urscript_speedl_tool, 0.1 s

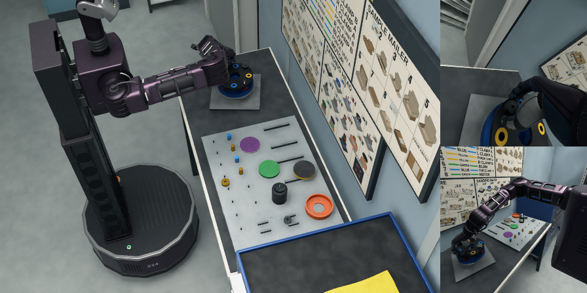R -80 1460 1573, 0 100 0, 60 0 80, 34, tips 13 16 104, 20 63 106, 5 63 105, -9 34 55, -18 33 50. Base. Camera 1577, -5 78 62, 100 7 0

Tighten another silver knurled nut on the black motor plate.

speedl(in_tool([0.004, -0.008, 0.000, 0.06, 0.03, -1.35]), a=5)
rq_move(146)
set_thumb([0.000, 0.000, 0.000])
set_index([0.000, 0.000, 0.000])
set_middle([0.000, 0.000, 0.000])
set_ring([0.000, 0.000, 0.000])
set_little([0.000, 0.000, 0.000])
set_base([0.000, 0.000, 0.00])
